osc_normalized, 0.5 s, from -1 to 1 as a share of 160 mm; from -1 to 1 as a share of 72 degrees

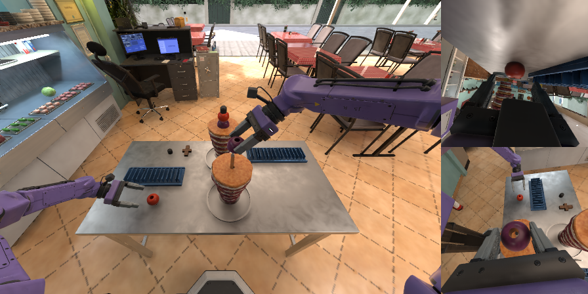R 476 -51 399, -11 69 -71, 99 15 -1, 61. L 460 388 64, 8 -84 -54, 100 10 0, 78. Base. Head 0 45. Camera 132 1 719, 71 0 -70, 0 -100 0

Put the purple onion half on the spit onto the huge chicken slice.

[-0.003, 0.046, -0.010, 0.000, 0.000, 0.000, -0.18, 0.000, 0.000, 0.000, 0.000, 0.000, 0.000, -0.67, 0.000, 0.000, 0.000, 0.000, 0.000]
